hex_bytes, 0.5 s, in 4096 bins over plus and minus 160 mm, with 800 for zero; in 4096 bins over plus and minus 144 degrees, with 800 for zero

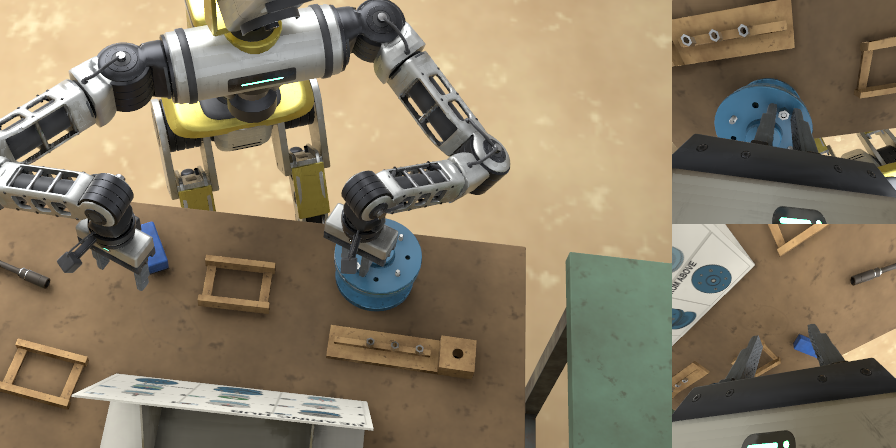R -257 1505 849, 0 100 0, -87 0 49, 65. L 122 1570 911, -1 100 -1, -88 0 48, 21. Base. Camera 2466, 5 84 53, 100 -6 0

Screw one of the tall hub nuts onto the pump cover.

8008008008008008006937F87FD7FF800800800EBE800800800
